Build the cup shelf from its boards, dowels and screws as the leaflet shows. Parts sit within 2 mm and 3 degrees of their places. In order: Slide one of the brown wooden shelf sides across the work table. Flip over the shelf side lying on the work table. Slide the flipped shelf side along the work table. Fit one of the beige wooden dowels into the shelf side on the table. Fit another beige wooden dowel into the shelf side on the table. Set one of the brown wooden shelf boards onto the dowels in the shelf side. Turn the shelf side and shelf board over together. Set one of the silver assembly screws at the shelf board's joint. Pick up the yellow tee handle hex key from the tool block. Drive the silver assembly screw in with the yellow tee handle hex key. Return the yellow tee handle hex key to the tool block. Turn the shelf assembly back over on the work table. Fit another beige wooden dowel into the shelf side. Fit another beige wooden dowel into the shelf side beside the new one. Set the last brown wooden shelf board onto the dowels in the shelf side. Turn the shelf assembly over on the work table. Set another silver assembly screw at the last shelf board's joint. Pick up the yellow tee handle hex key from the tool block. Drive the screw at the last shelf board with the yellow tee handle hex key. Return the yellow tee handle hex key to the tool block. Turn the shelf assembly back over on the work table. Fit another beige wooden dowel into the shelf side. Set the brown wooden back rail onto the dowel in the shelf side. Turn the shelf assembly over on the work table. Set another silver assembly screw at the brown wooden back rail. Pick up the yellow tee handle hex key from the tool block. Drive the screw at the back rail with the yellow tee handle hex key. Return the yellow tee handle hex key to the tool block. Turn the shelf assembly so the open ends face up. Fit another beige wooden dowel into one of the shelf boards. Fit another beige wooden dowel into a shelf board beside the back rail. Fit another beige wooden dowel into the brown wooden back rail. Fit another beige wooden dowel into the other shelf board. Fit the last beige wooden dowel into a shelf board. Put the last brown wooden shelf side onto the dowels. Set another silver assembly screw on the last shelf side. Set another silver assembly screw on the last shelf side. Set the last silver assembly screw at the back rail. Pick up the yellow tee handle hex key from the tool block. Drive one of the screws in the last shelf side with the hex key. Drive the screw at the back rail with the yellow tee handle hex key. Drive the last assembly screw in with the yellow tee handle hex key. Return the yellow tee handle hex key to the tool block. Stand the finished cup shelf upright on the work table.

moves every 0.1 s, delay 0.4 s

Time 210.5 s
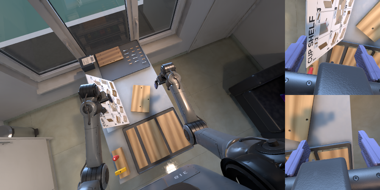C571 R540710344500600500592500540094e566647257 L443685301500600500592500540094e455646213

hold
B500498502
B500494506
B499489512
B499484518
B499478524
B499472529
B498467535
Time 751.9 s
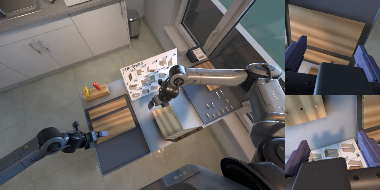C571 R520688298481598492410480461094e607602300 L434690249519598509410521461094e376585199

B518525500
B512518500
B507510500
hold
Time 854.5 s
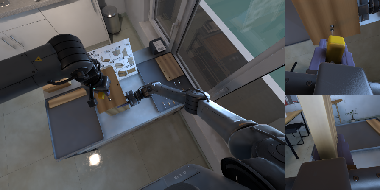C571 R459690300408499460460500592020e561629287 L457632299500600500600500493026e408540250

hold
L500501500
hold
hold
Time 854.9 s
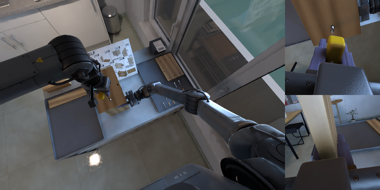C571 R459690300408499460460500592020e562629287 L457633299500600501600500493026e408540250

L500504499
L500506499500504500500
L500506499499523500500e503496501
L500507499499543500500
L500507499500552500500e505491500
L500507499500554500500
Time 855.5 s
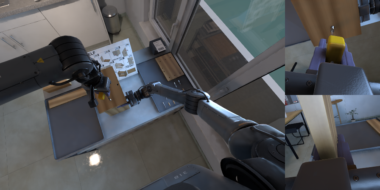C571 R459690300408499460460500592020e562629287 L457634299500600501600500493026e408540250

L500507499500554500500
L500507499501554500500e506490500
L500507499501554500500
L500507499500554500500
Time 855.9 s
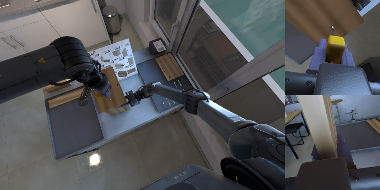C571 R463688300408499460460500592020e566628288 L461633300501600500582500443026e414535250

L500507499500554500500e508490500
L500506499501554500500
L500506499501554500500
L500506499501555500500e510490500
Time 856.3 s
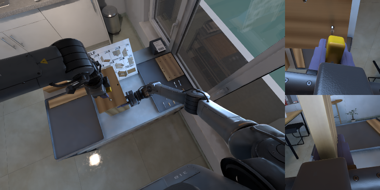C571 R459690300408499460460500592020e561629287 L457634299500600500516499401026e412531250

L500506499500555500500e505496500
L501506499500554499500
L500506500500554499500e499503502
L500506499500554500500
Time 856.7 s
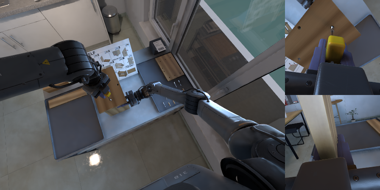C571 R461694301409499460460500591020e564634289 L459639300500600499440499420026e418531250

L501506499501554500500e498504501
L501506499500555499500
L500506500500555499500e498505502
L501506499500554499500e498505502
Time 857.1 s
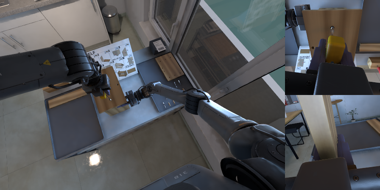C571 R461694301409499460460500591020e564633289 L459638301500600499401500489026e420528250

L501506499500554500500e498505502
L501506499500555500500
L501506499500555499500e499504501
L501506499500554499500
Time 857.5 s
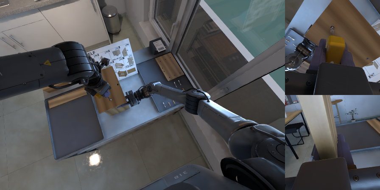C571 R461694301409499460460500591020e564634289 L459639301500600500424500565026e420528250

L501506499500554500500e500504502
L501506500500551500500
L501506500500532499500
L501506499500512500500
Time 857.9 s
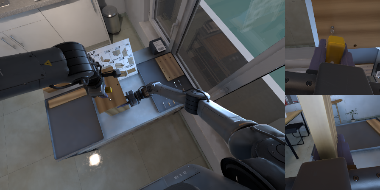C571 R461694301409499460460500591020e564634289 L459639301500600500494500600026e420528250

hold
L500506499
hold
L500503499500500499500
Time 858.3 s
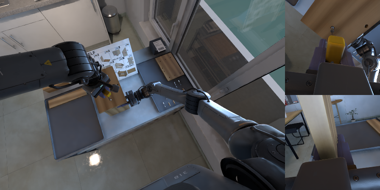C571 R461694301409499460460500591020e564634289 L459639301500600500557500582026e421527250

L500500499
L500496499500500500500
L501494499500496500500
L500495500499477499500
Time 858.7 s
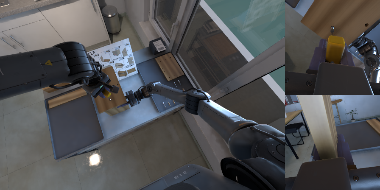C571 R461694301409499460460500591020e564634289 L459639301499600500558500581026e422527250

L499498500499457499500
L500499500500449500500
L500500500500448501500
L500500501500447500500
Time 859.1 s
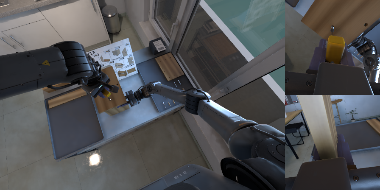C571 R461694301409500459459500591020e564634289 L459637300500600501556499583026e421526249

L500500501500447500500
L500500500500447500500e494510501
L500500500500447500500
L500500500500447500500
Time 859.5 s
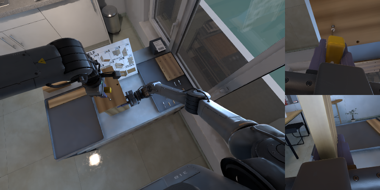C571 R461694301409500459459500591020e564634289 L459637300500600500486500599026e417532250

L500500500500447500500
L500501500500448501500
L500501500500448501500e497509502
L501500500500447500500e501499500
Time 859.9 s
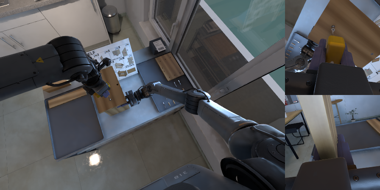C571 R461694301409499459459500591020e564634289 L459637300500600500418500557026e413537250

L500499501500447500500e501498500
L500499501500447500500e499502501
L500500501500447500500e500499500
L500500500500447500500
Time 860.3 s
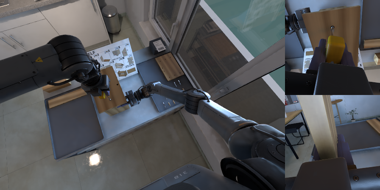C571 R461694301409499459459500591020e564633289 L459637300500600500402500480026e411542251

L500499500500447500500e501498499
L499500500500447500500e501497500
L500500501500447500500e499502500
L500500501500447500500e500499500
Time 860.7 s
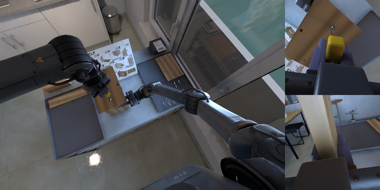C571 R459690300408500460460500592020e562629287 L457633299500600500447500415026e409538250

L500499500500447500500
L500499501500447500500e500497499
L499500500500447500500e501497499
L499499501500447500500
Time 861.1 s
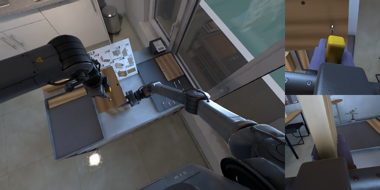C571 R461694301409500460460500591020e564634289 L459637300500600500527500404026e411543251

L500500501500451499500e497506500
L500500500500470500500
L500499500500490500500
hold
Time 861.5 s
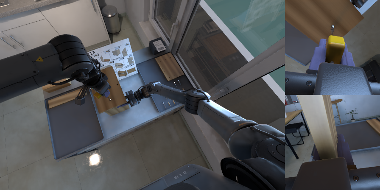C571 R461694301409499460460500591020e564634289 L459637300500600500589500454026e411542251

hold
hold
hold
L500500500
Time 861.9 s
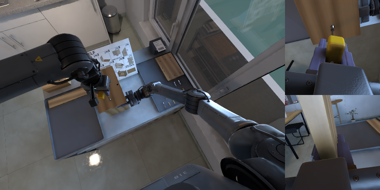C571 R461694301409500459459500591020e564634289 L459637300500600500600500499026e411543251

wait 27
L500500501500502500500
L500500501500504500500
L500501500
L500502500
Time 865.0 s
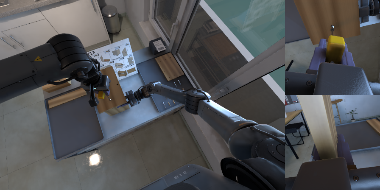C571 R461694301409499459459500591020e564634289 L459637300500600500600500499026e410543251

L499503500
L499503500
L500503500
L500504500
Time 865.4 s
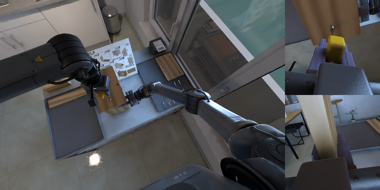C571 R461694301409500459459500591020e564634289 L459637301500600500600500496026e411544251

hold
hold
L500504500
L500505500500504500500e502499501
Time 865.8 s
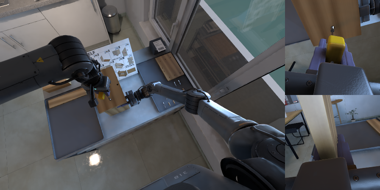C571 R461694301409499459459500591020e564634289 L459638300500600500600500496026e411544251

L500506500500523500500
L501506500500543500500
L501506499501552500500e505490500
L500506499501554500500
L500506499501555500500
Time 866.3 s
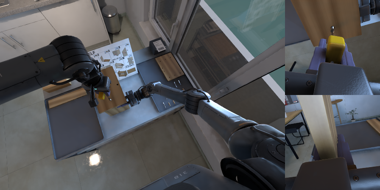C571 R461694301409499459459500591020e564634289 L459639301500600500600500493026e411544251

L501506500500555500500e507490500
L501506500500555500500
L501506499501554499500e507489500
L500506499501554499500
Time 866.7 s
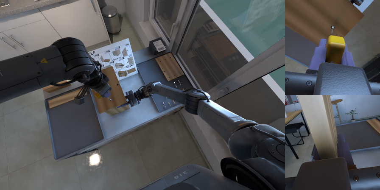C571 R461694301409499460460500591020e564634289 L459639301500600500571500430026e413539251

L500506500501555499500
L501506500501555500500e510490500
L501506500501555500500e507494500
L501506500501555499500
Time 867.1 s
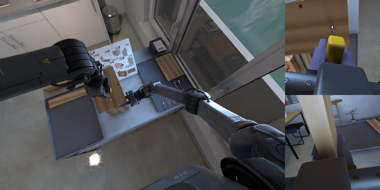C571 R461694301409499460460500591020e564633289 L459639301500600499498499400026e417534251

L500506500501555499500e499503501
L501506500501555499500e498505501
L501506500501555499500e496506501
L501506499501555499500
